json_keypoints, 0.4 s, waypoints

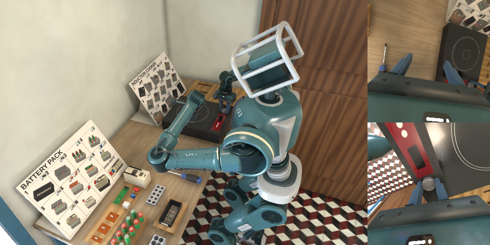R 291 -329 887, 0 0 -100, 98 -18 0, 30. L 404 -17 1003, 42 -19 -89, -6 -98 18, 80. Base. Camera -57 912 1856, 34 -69 -64, -91 -41 -4
{"right": {"points": [290.5, -329.4, 1007.0, 266.0, -324.9, 886.9, 315.5, -333.9, 887.0]}, "left": {"points": [353.2, 5.7, 1109.6, 401.0, -66.3, 1012.4, 407.0, 31.8, 994.1]}, "base": [0.0, 0.0, 0.000]}

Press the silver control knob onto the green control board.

{"right": {"points": [290.3, -329.6, 1005.8, 258.5, -323.8, 885.7, 322.7, -335.9, 886.0]}, "left": {"points": [354.0, 5.9, 1109.7, 401.2, -66.6, 1012.6, 406.7, 31.5, 993.6]}, "base": [0.1, 0.0, 0.000]}
